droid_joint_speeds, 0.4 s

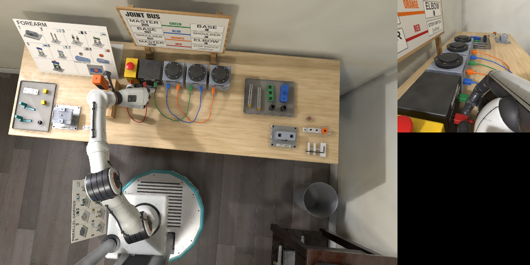R joints -19 30 94 -77 74 139, 740 33 836, 55 -8 -83, -15 -99 0, 1, tips 22 50 153, 26 81 157, 9 64 89, -14 61 80, -31 59 72. Torso joints 357. Base. Camera 322 -262 2205, 14 1 -99, 5 -100 0

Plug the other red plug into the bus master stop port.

[0.01, 0.01, -0.02, 0.00, 0.00, -0.01, 1.00, 0.000, 0.000, 0.000, 0.000, -0.001, -0.003, 0.000, 0.000, 0.000, 0.000, 0.000, 0.000, 0.000, 0.000, 0.000, 0.000, 0.000, 0.000, 0.000]
